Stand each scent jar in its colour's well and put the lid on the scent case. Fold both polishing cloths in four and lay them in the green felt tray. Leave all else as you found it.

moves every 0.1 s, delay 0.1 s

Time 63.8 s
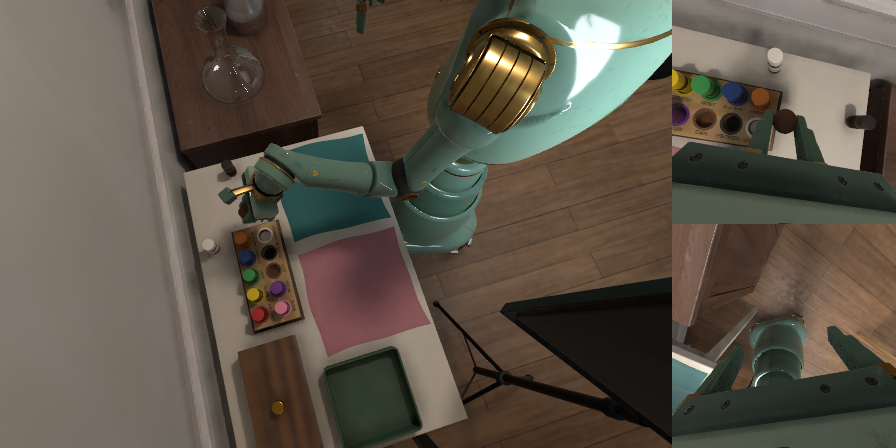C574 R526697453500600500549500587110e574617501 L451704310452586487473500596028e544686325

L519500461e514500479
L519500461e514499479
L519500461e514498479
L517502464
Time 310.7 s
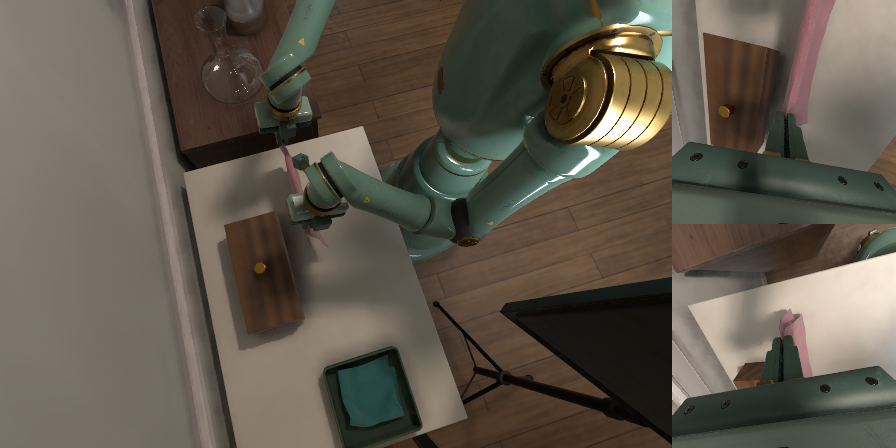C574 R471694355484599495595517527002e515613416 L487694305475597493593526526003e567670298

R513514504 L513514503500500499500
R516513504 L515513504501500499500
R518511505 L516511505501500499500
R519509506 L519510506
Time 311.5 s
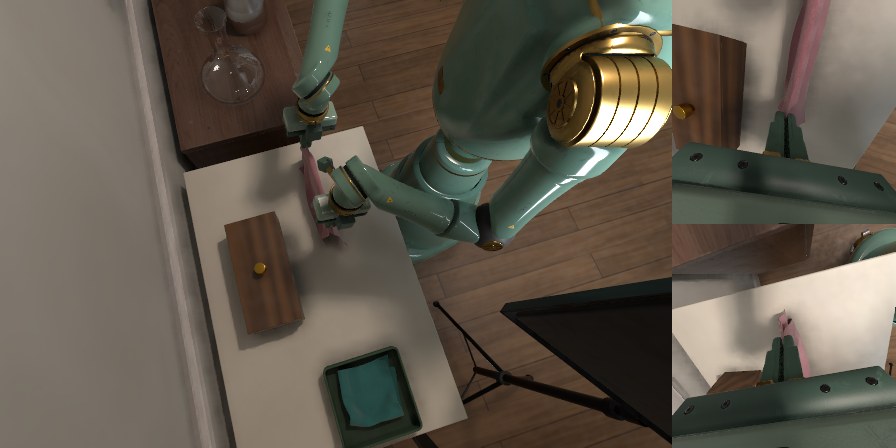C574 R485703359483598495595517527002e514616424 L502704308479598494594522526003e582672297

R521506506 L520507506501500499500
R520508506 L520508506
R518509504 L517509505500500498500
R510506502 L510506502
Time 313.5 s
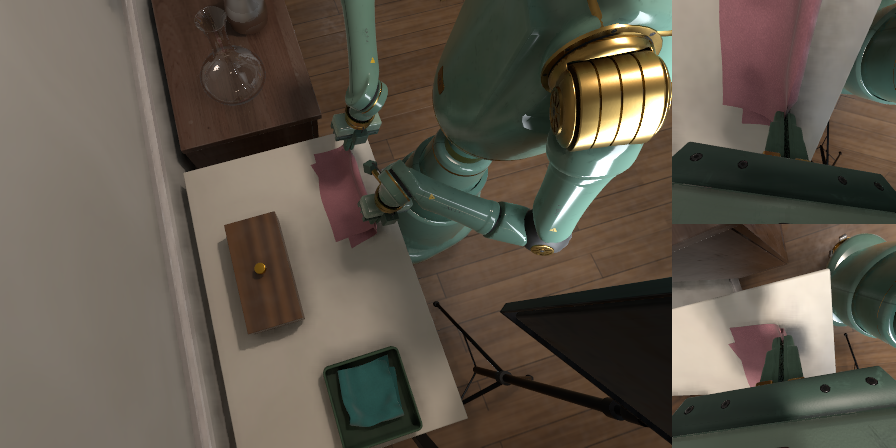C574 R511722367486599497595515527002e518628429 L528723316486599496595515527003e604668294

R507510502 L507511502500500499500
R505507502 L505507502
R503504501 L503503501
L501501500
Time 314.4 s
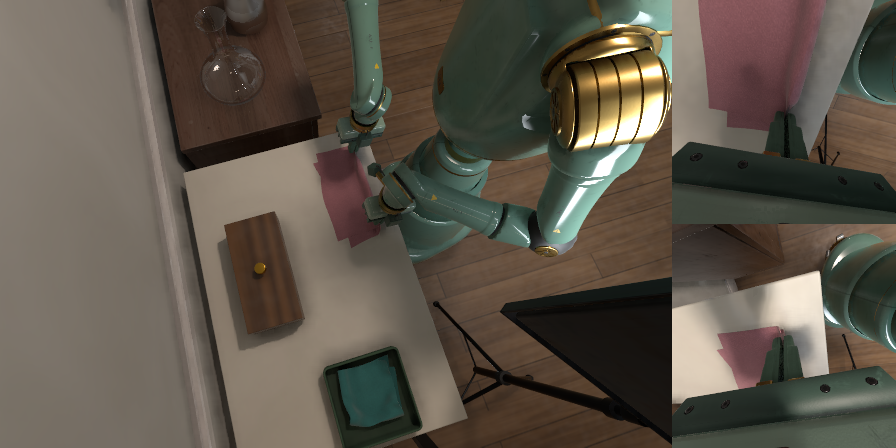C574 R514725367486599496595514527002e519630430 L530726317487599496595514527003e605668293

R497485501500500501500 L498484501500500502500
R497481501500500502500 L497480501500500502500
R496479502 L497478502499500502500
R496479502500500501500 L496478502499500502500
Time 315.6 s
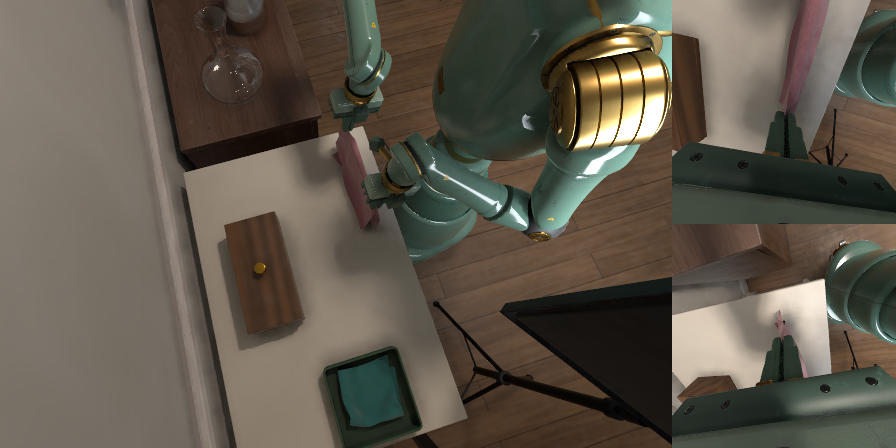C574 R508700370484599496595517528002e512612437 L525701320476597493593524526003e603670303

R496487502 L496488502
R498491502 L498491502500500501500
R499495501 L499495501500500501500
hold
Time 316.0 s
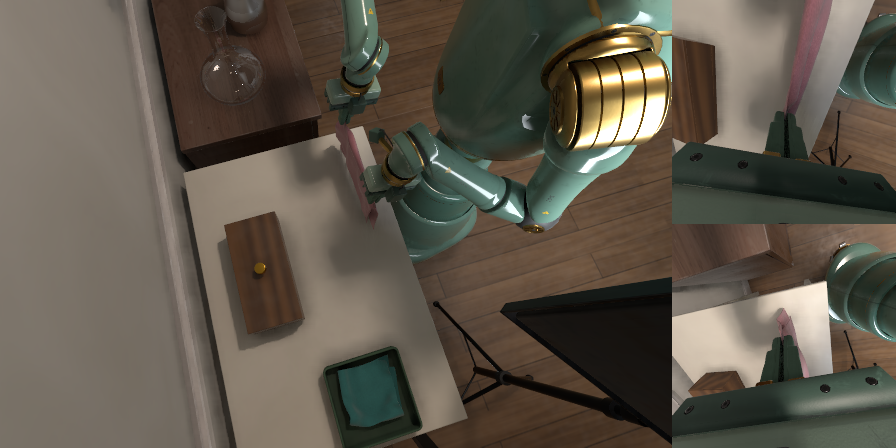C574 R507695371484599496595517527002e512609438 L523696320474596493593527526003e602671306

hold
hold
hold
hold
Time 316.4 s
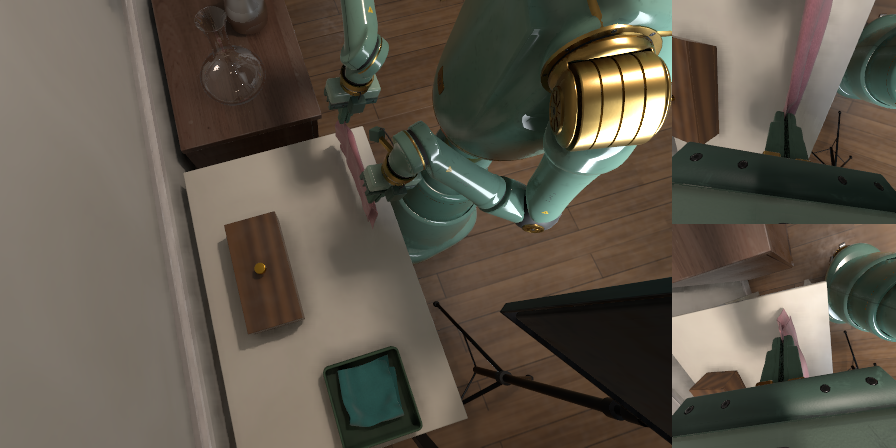C574 R507695371484599496595516527002e512609438 L523696320474596493593527526003e602671306

hold
hold
hold
hold
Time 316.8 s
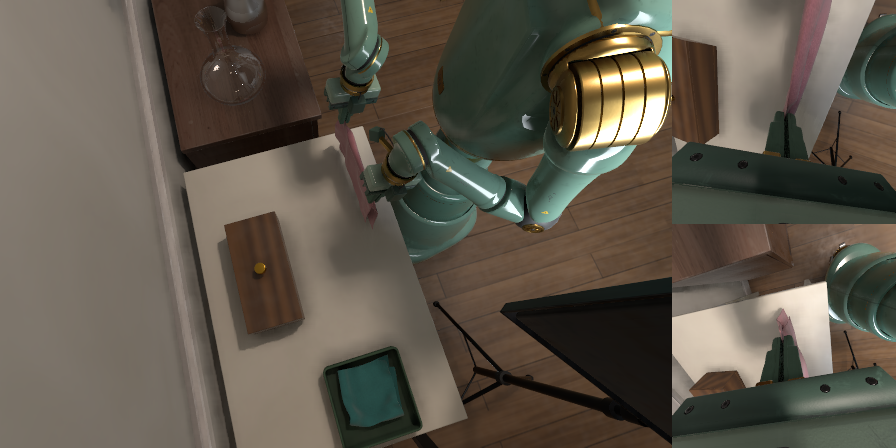C574 R507695371484599496595516527002e512609438 L523696320474596493593527526003e602671306

hold
hold
hold
hold
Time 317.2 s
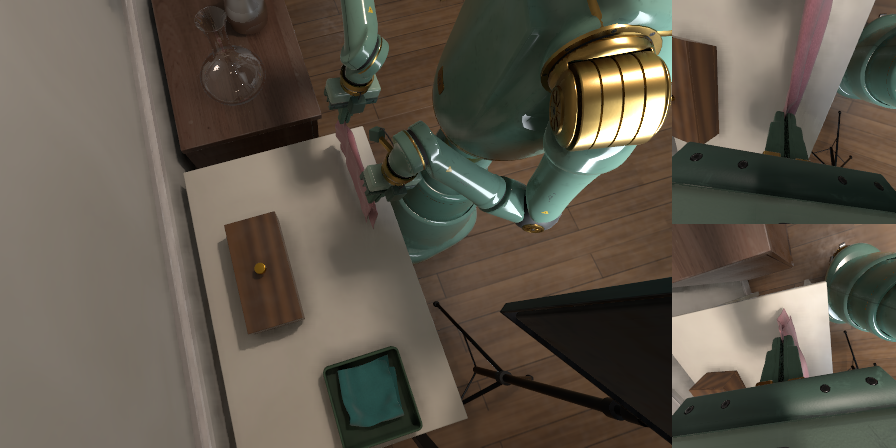C574 R507695371484599496595516527002e512609438 L523696320474596493593527526003e602671306

hold
hold
hold
hold
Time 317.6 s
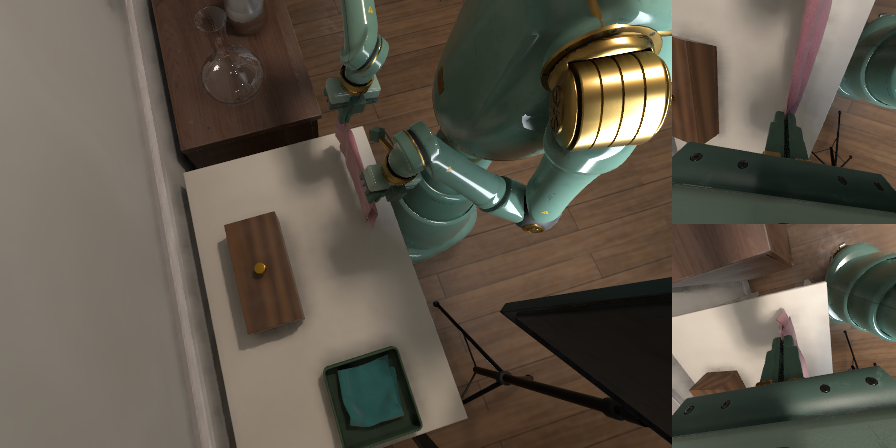C574 R507695371484599496595516527002e512609438 L523696320474596493593527526003e602671306

R498504500 L497504499
R495508499 L494508498
R490512497 L491511497500500499500
R487513496 L488512497501500498500
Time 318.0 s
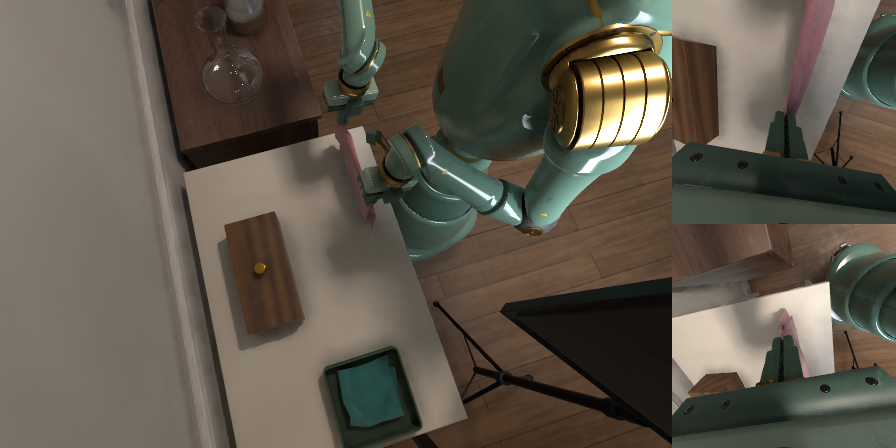C574 R504698370484599496595516527002e512611437 L521699320474596493593527526003e600671304

R485512496499500501500 L485511496501500498500
R483509496 L483509495501500498500
R482508495 L482508495501500498500
R482508494 L482507495500500498500
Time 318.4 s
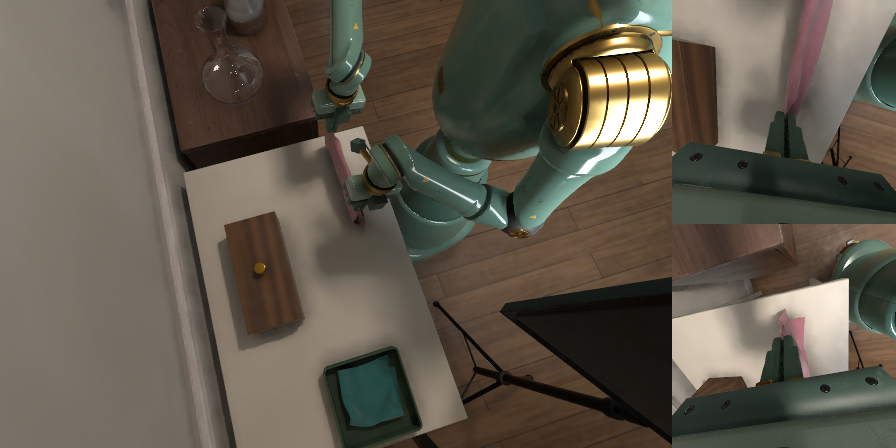C574 R497703368484599496595517527002e513614434 L514704318478597494594523526003e592672303

R482507495500500501500 L483507495500500498500
R482507495500500502500 L483508495501500498500
R483509495499500502500 L483509495501500498500
R484511495499500502500 L483510495501500498500
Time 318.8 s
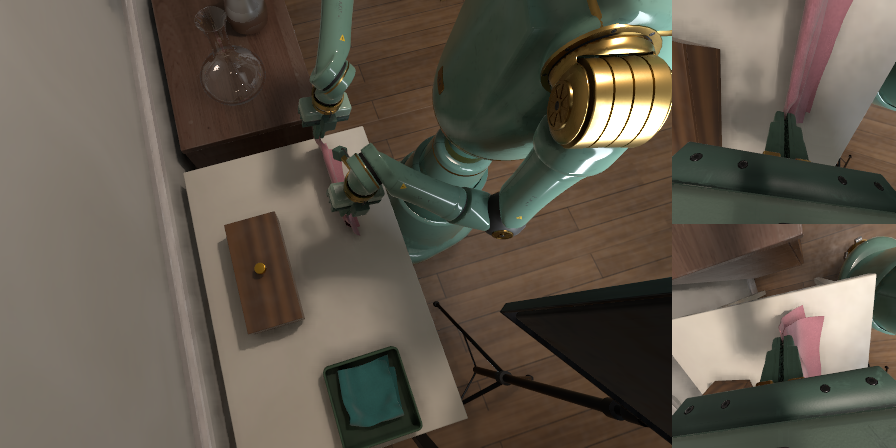C574 R489707366482598495594518527002e514618430 L506708316482598495594519527003e584673303

R485512496499500502500 L485511495501500498500
R486513496499500502500 L486512496501500498500
R487513496500500503500 L487513496500500497500
R487514497500500503500 L487514496500500497500
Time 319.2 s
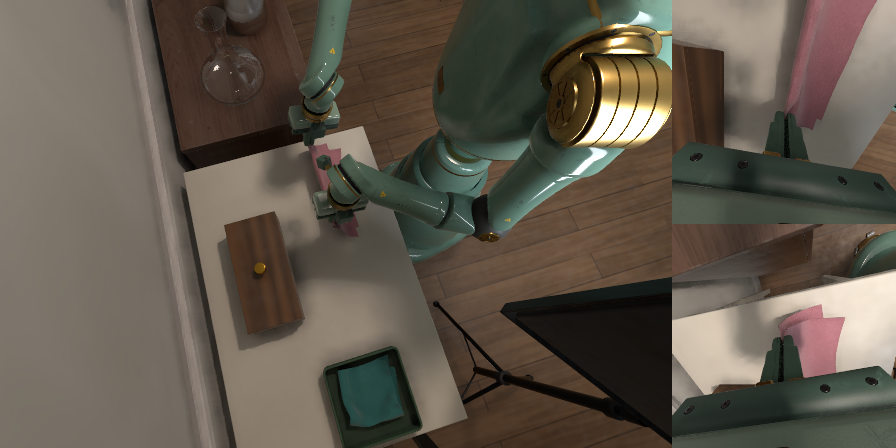C574 R483712364480598495594521527002e516622426 L499713314486599496595515527003e577672301

R488515497499500502500 L487515497501500498500
R489516497499500502500 L488515497501500498500
R490516497499500503500 L490516497501500497500
R490515497499500503500 L490516497501500497500
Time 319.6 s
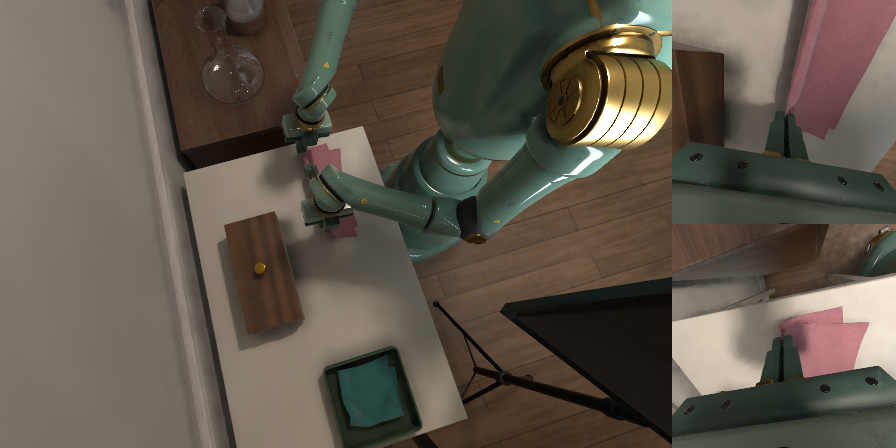C574 R478720363477597494593524527002e519628421 L494720312490599497596510527003e570671300

R490514497499500503500 L490514497501500498500
R492513497 L492512497501500499500
R494510498 L494509498
R495506499500500502500 L496506499500500500500
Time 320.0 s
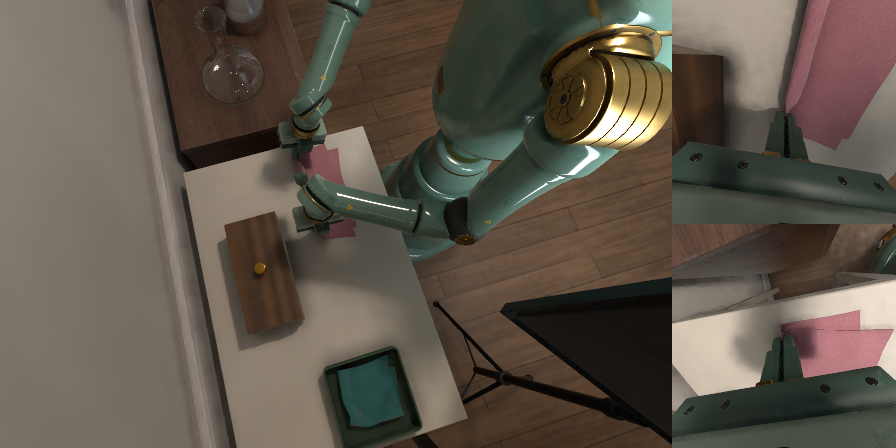C574 R474725362475597493593526526002e523633416 L490726311493600498596507527003e565670299

L498503500
L499501500
R500500500
hold
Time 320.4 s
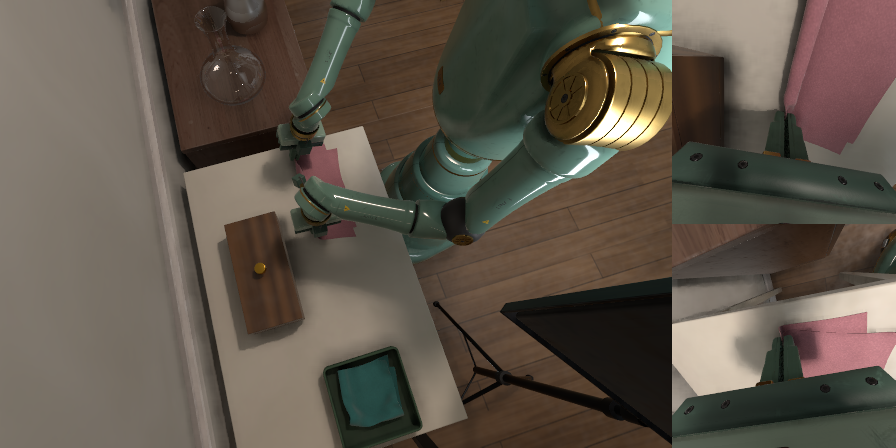C574 R473726362473596493592527526002e523634415 L490727311493600498596507527003e565670299

hold
hold
R499500500500500500514
R498500500500500500516
R497500499
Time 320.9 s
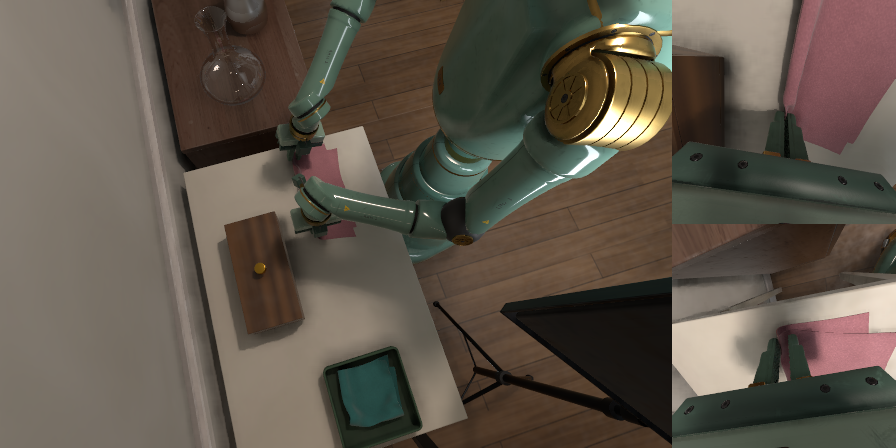C574 R473726361474596493592527527018e524634414 L490727311493600498596507527003e565670299

R496499498500500500505
R495499498
R494498498
R494496499
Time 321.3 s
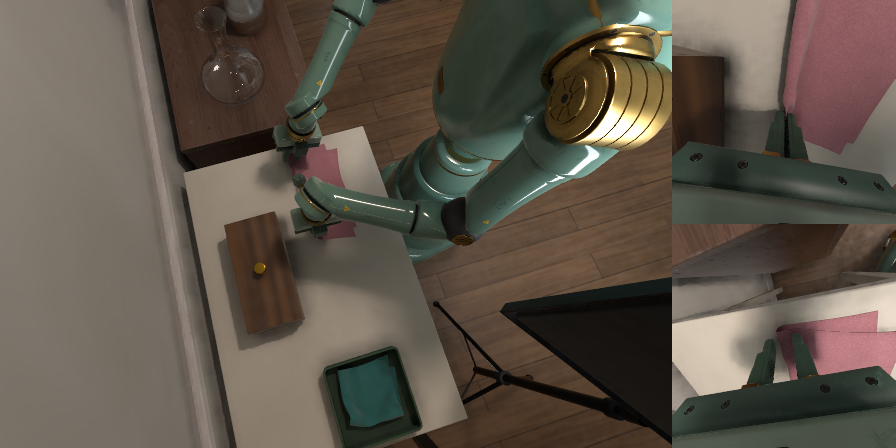C574 R471726361474596493593527527023e525634411 L490727311493600498596507527003e565670299

R496494499500500500505
R497489499
R501485500500500500505 L501499500500500499500
R511487502500500498500
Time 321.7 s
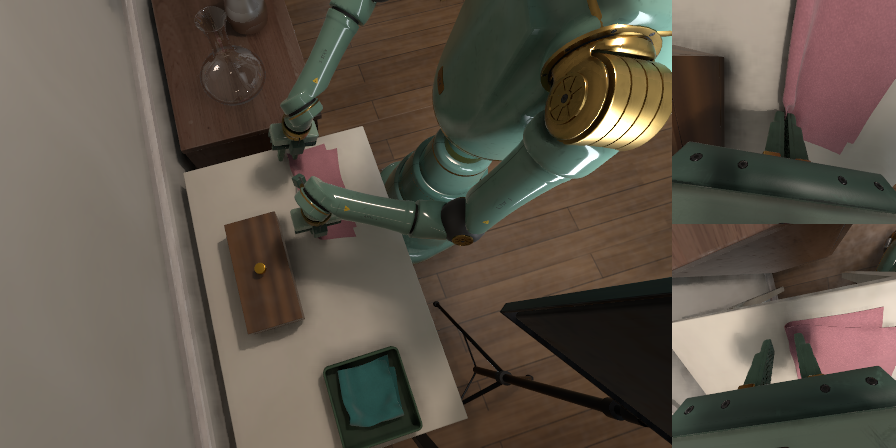C574 R470722360474596493592527527033e523631413 L490727311493600498596507527003e564670299

R521491504501500497505
R528496505501500496500
R532499505501500495505 L500500500
R533501505501500495500
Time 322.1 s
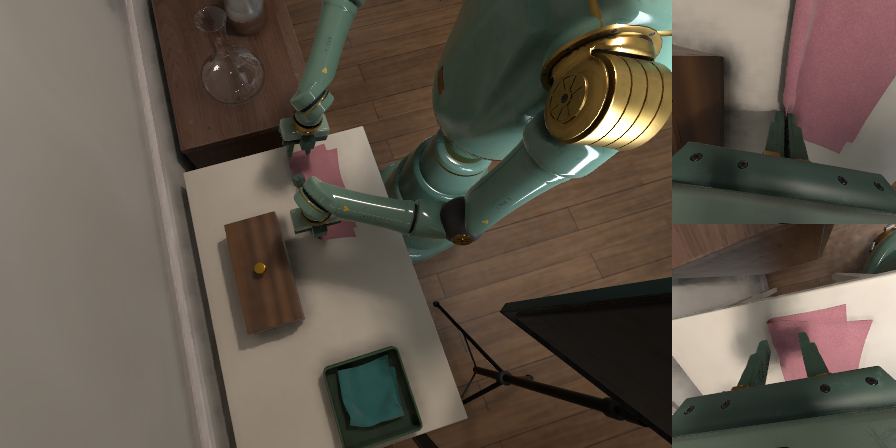C574 R480719362479598494594522527043e519628421 L490727311494600498596507527003e564670299

R531502505502500495500
R527507504502500495500
R521512503501500496500
R515512503501500497500
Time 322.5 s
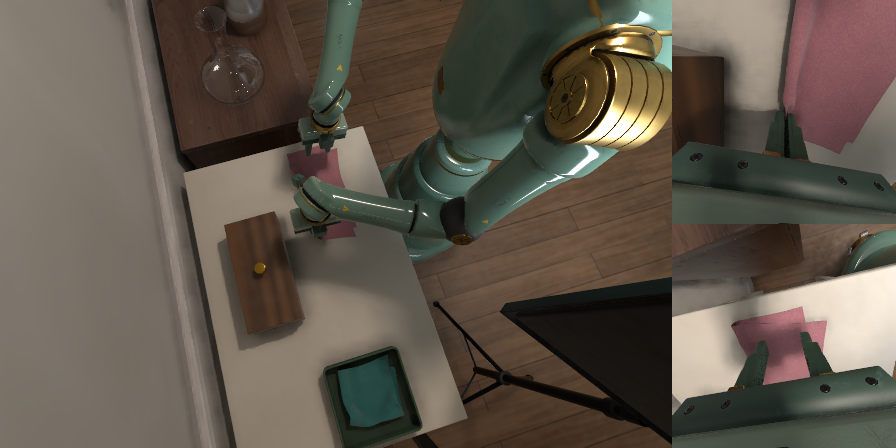C574 R492722364485599496595516527043e519628424 L490727311494600498596507527003e564670299

R510509502
R506506501500500498500
hold
hold
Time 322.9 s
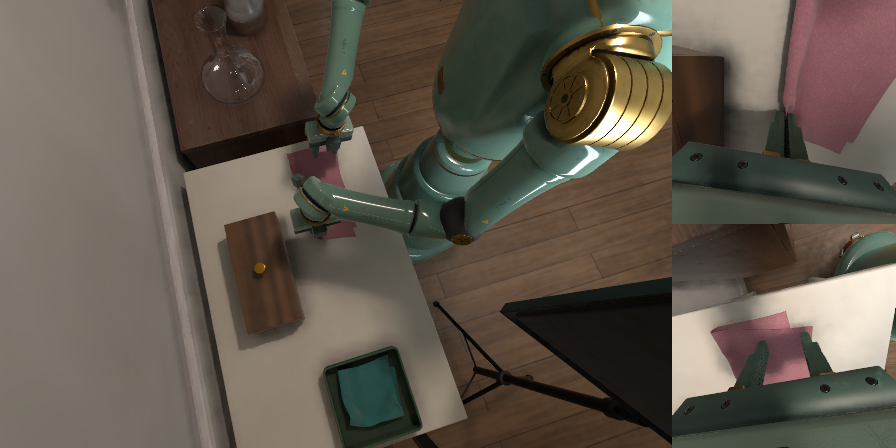C574 R495725364487599496595513527043e519630424 L490727311494600498596507527003e564670299

R500499500
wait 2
R500503500
R500506500
R501507500
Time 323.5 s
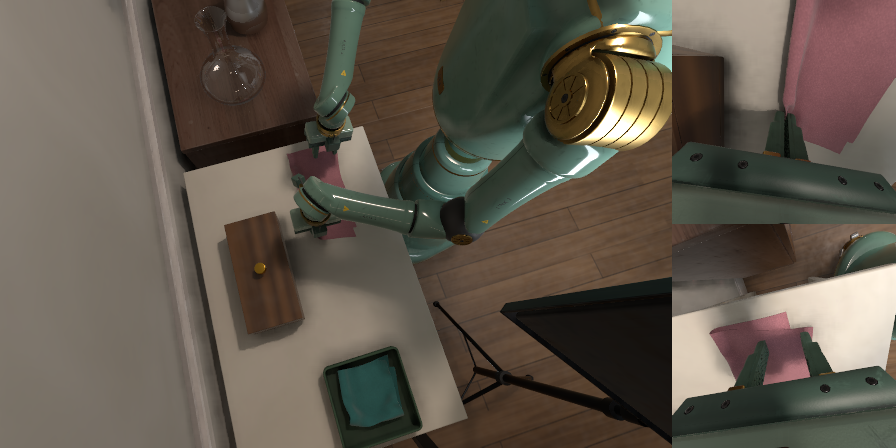C574 R494726364487599497595513527043e520631423 L490727311494600498596507527003e564670299

R501505500
hold
R500501500
hold
hold
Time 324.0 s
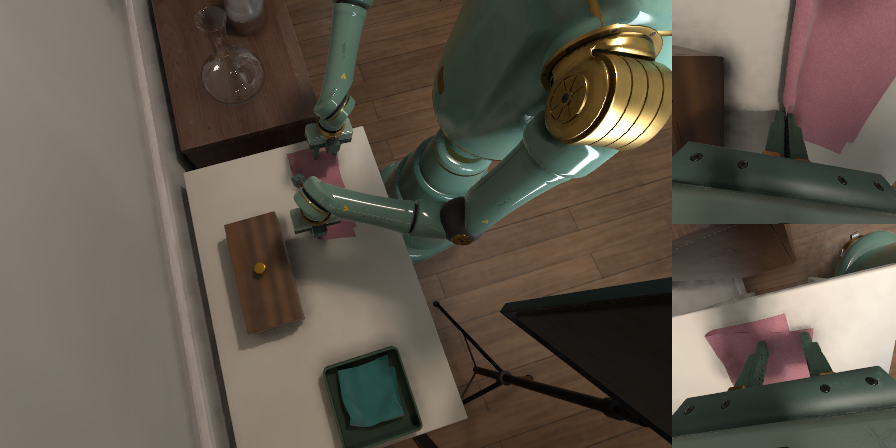C574 R494728364488599497595513528043e521632423 L490727311494600498596507527003e564670299

R497501501
R493501502
R492501503
R492501503
R491501503
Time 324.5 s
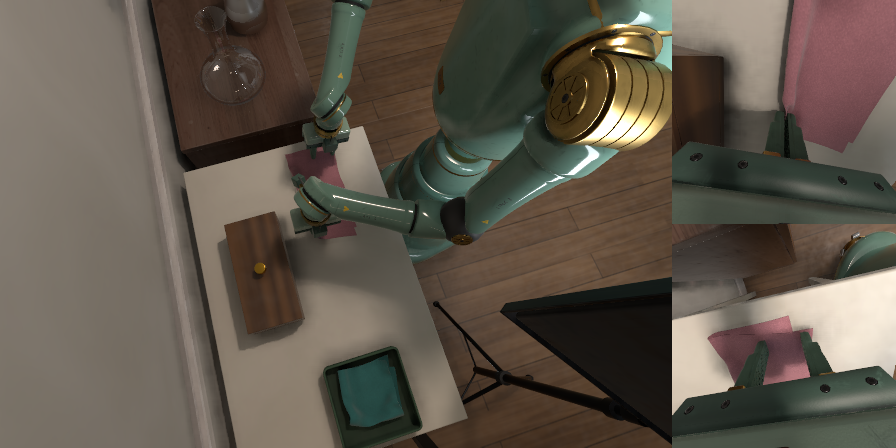C574 R492728365488599496595513527043e521632422 L490727311494600498596507527003e564670299

R491501503
R492501503
R492501503
hold
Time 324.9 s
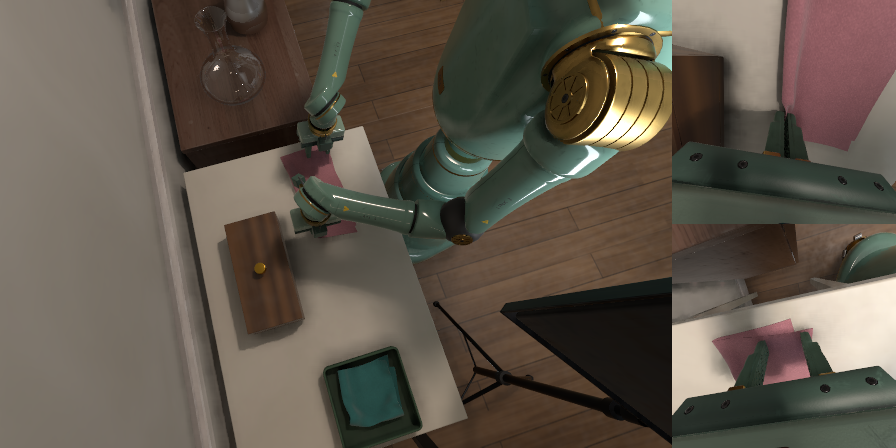C574 R489728366488599496595513527043e521632422 L490727311494600498596507527003e564670299

hold
R499501501
hold
L500500500500500500507
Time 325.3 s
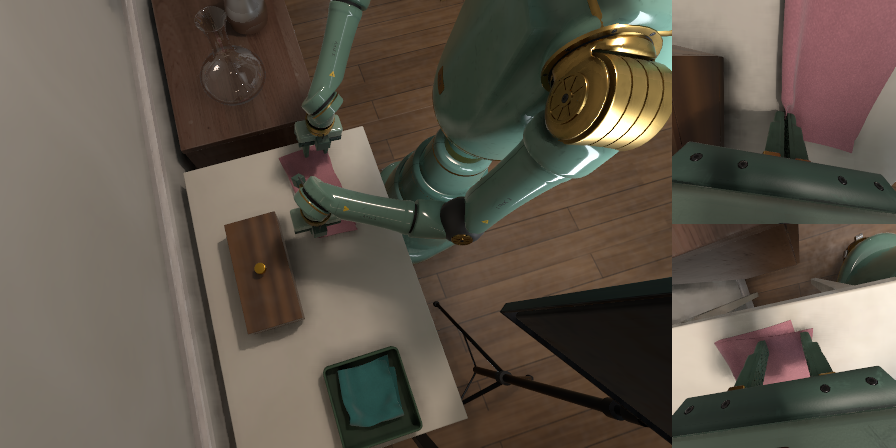C574 R488728366488599496595513528043e521632422 L490727311494600498596507527003e564670299

L499501500
L498501500500500500508
L497501499
L495501498500500500506
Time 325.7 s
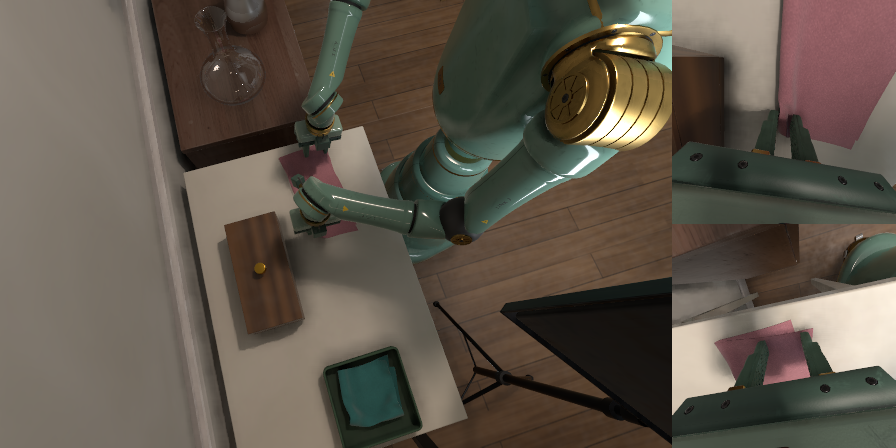C574 R488728366488599496595513528043e521632422 L489728311494600498596507527017e563669299

L494500498
L493499499
L494499499
L494497498500500500504
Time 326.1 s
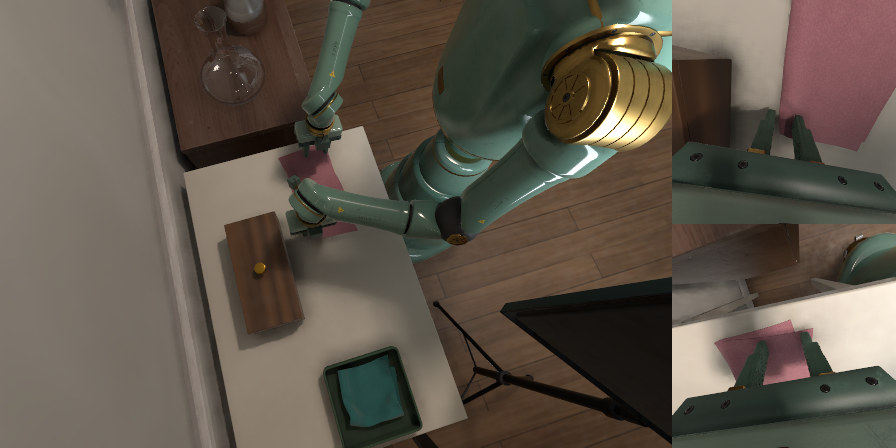C574 R488728366488599496595513528043e521632422 L486728310494600498596506527023e561669299

L494494498
L495490499500500501504
R499501501 L498483500
L501479500500500500500
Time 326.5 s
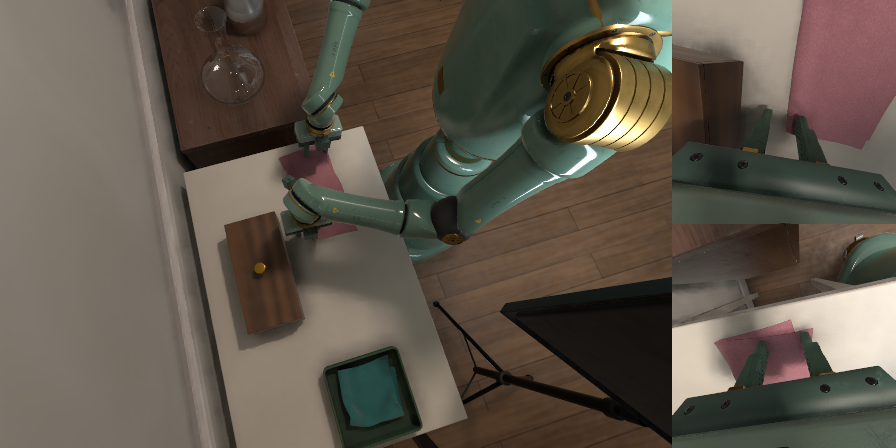C574 R488728366488599496595513528043e521632422 L484724309493600498596507527031e559668299

L501486500
hold
L500500500
hold
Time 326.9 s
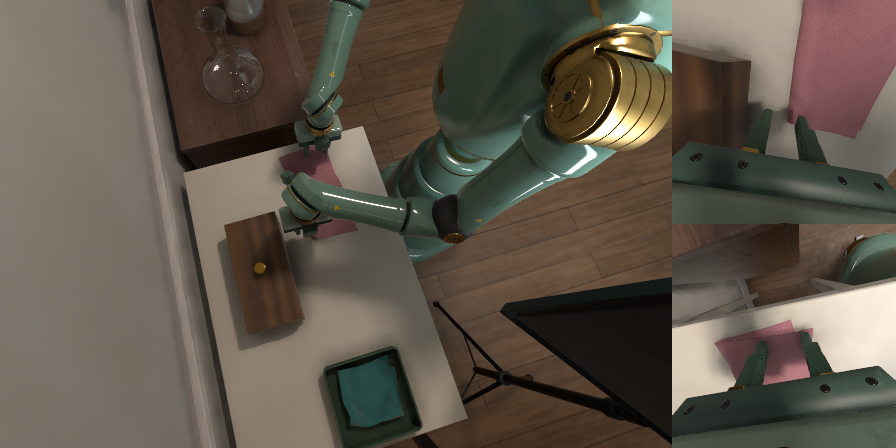C574 R488728366488599496595513528043e521632422 L484719309493600498596507527031e559668300

L501500501500499500506
R499498501 L501499502500496500500
R499494501 L501498504501492499500
R500489501 L502498506501488499500
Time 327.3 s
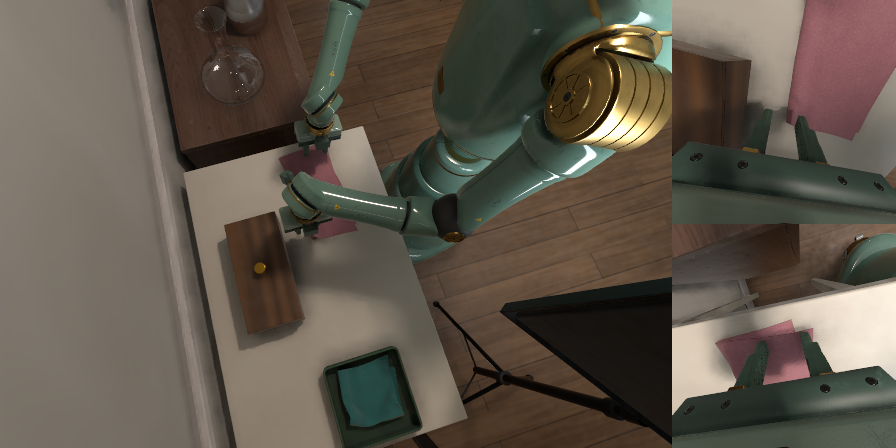C574 R488727366488599496595513527043e520631422 L485719310494600498594506533031e559669301

R501486502500500501505 L504498507501484500510
R501487504500500500500 L504497507501482500500
R501488506 L504497508501483499504
R501490509 L503497508501483499500
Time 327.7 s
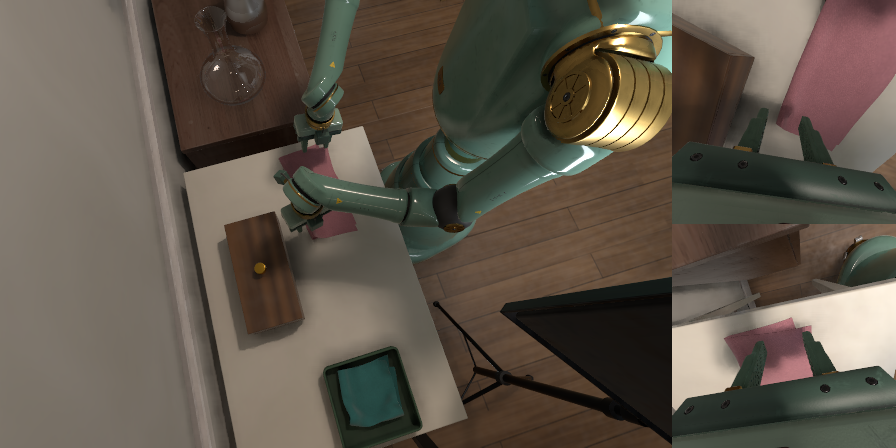C574 R488721368487599496595513527048e518627426 L486718313495600499583505556045e560670307

R501491511501500499500 L503497508501483499504
R501491512501500498500 L503497508501483499500
R501491512500500498504 L503498509501483499503
R501492512 L503499510500483500500
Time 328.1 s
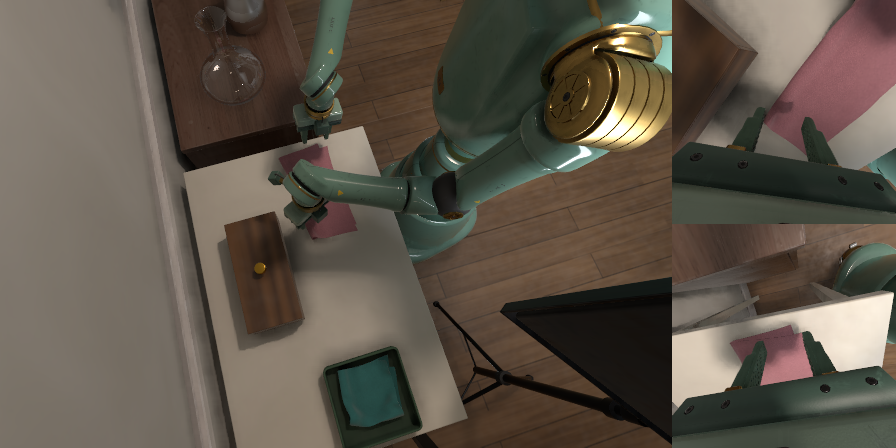C574 R488717373489599497595511528052e516624432 L487717317497600499566503575052e561670314

R502492512500500499497 L503500511500483500503
R502493513501500499500 L503500511501483499500
R502494513 L502500511501484499500
R501497507500500499500 L501500507500490500500e500499504
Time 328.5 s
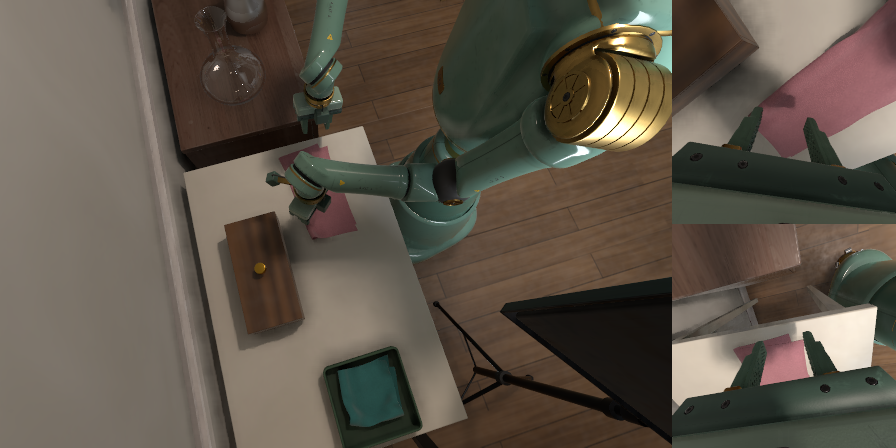C574 R489714378490599498596510528049e515621437 L488717322498600500544501590055e561670321

L500500503e500501490
R501500501 L501500501500498500500e499501486
R502498506 L501500505500492500505e500500498
R502496512 L502501510500486500500
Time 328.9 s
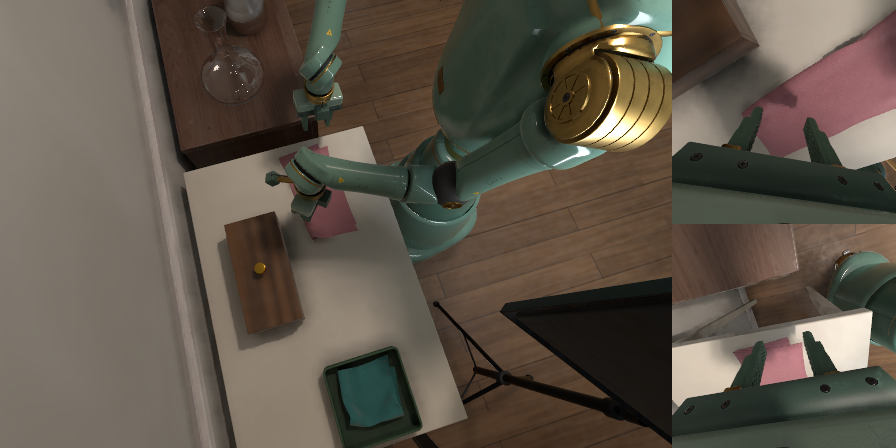C574 R489714380491600497596510528049e515620439 L488718323498600499537502593059e561670319

R502497515500500499500 L503501513501483499500
R502497515 L503501513501483499503
R502496515 L502501512500483500500e500499509
R503497513501500499500 L502500510500485500500e500500501
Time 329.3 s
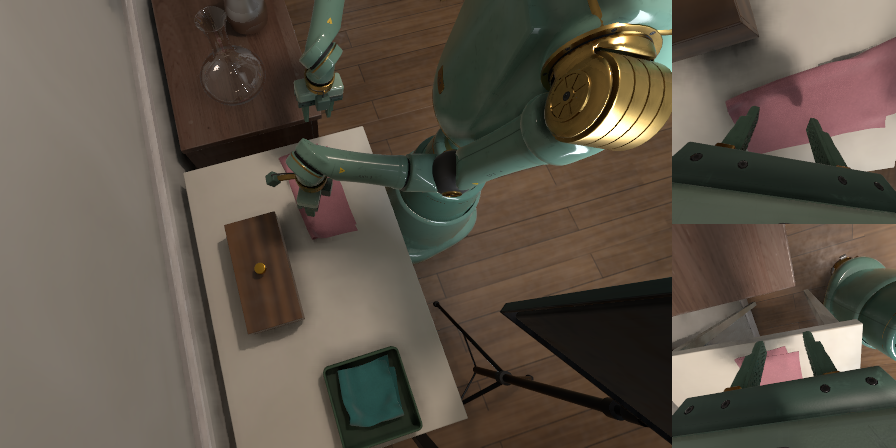C574 R490712386491600497596509528049e515618445 L489718329499600499511501599063e562669324

R502498508 L501500506501491500500e499501492
L500500502e498501486
R500499501 L500500502500498500500e498501487
R501499507 L502500506500491499506e499500499
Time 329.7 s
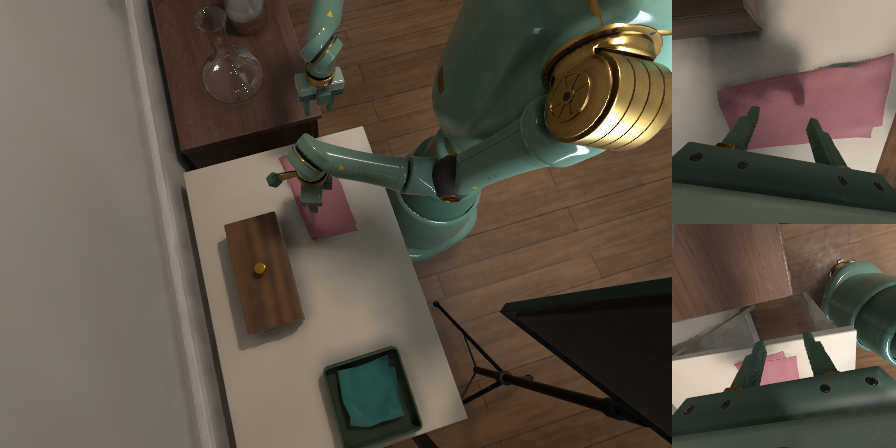C574 R490712388492600498596508528049e515617447 L489718331499600500502500600063e561670320

R502497513 L502501510501485499504
R502496515 L502502513501483500500
R502497514500500499500 L502504513500484500500e501499507
R503497512e503500512 L502506511500485500500e500500500
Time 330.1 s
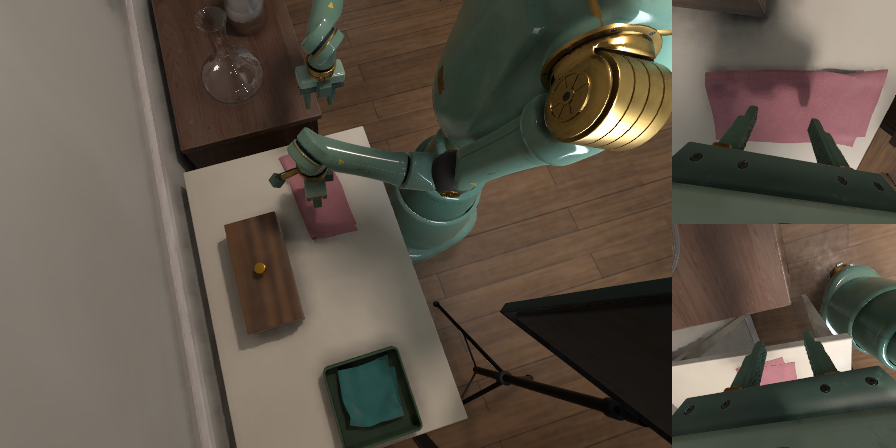C574 R491711395493600498596508528049e515616452 L490719336500600500478500598067e561669324

R502498510 L502507509500487500500e501500500
R502498508 L502507507500490500500
R501498506 L501505505500493500500
L501502503
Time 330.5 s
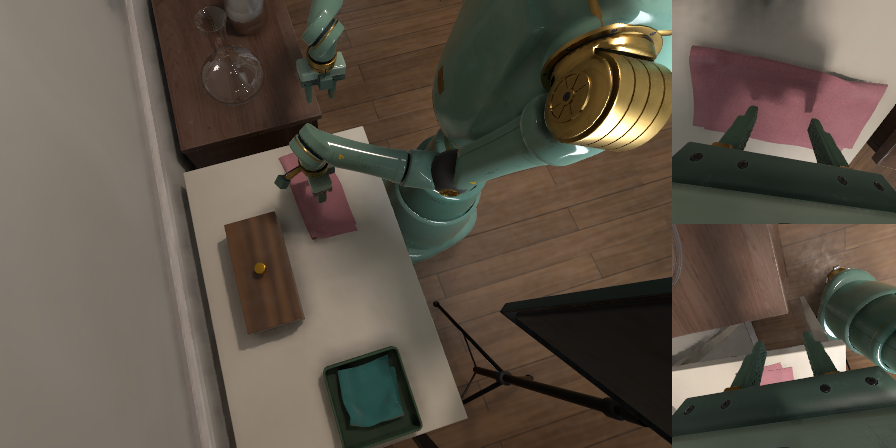C574 R491710398493600498596507528049e516615456 L491722339500600500463500593067e562669325

hold
hold
hold
L500507499
L500515499
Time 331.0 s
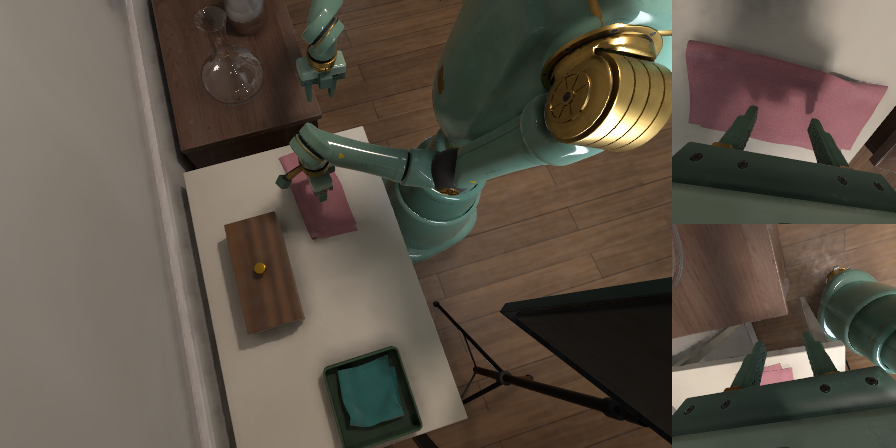C574 R491710398493600498596507528049e516615456 L491723339500600500463500593067e562669325

L500515499
L500511499
L501507500
L501505500
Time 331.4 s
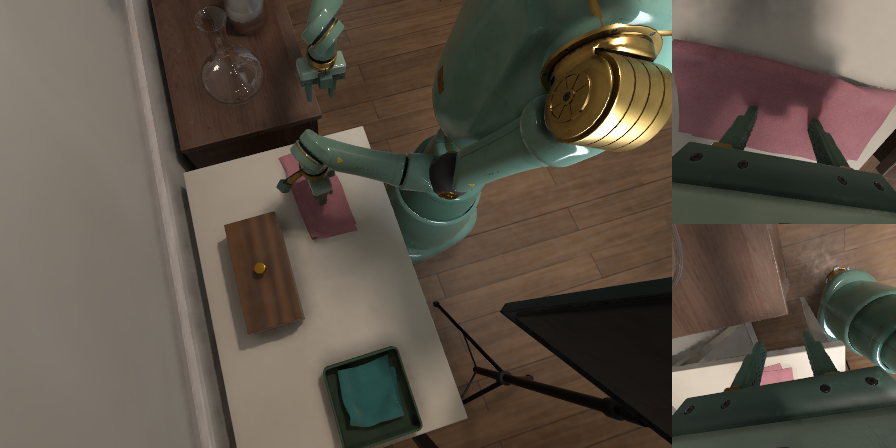C574 R491710398493600498596507528049e516615456 L491729339501600500463500593067e561669323

hold
hold
L501502500500500500500
hold
L501502500500500500493
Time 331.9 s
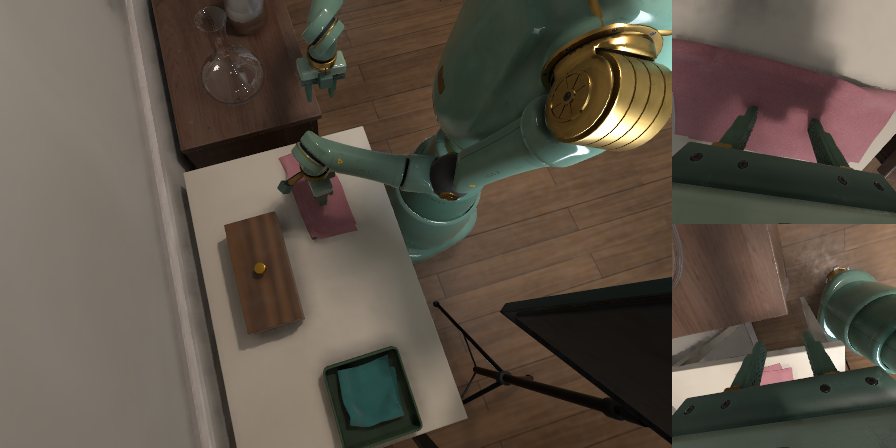C574 R491710398493600498596507528049e516615456 L491729339500600500463500593067e561669322

hold
hold
hold
R500500500 L501502500500500500493
hold
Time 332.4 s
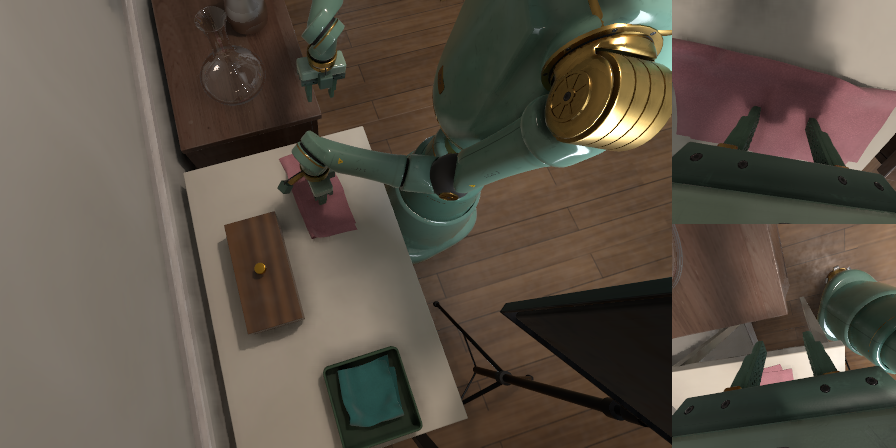C574 R492710398493600498596507528049e516615456 L491729339500600500463500593054e561669322

hold
L501502500500500499492
hold
L500502500500500500500
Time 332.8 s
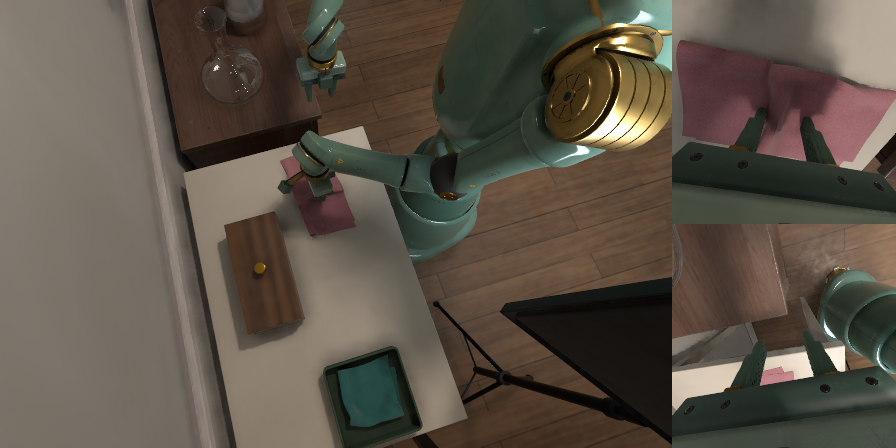C574 R491710398493600498596507528049e516615456 L491729339500600500463500593046e561669322

L501502499500500500493
L501502499
L501502499500500500493
hold
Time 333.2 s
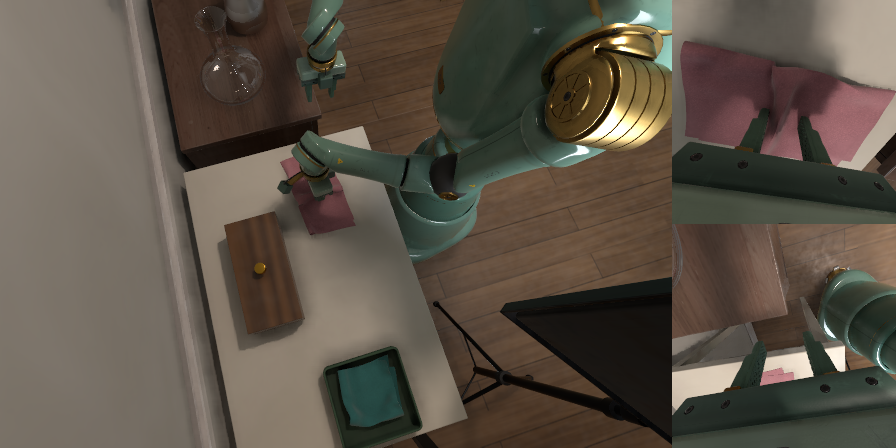C574 R491710398493600498596507528049e516615456 L491729339500600500463500593033e561669322

hold
hold
L501502500500500500493
hold
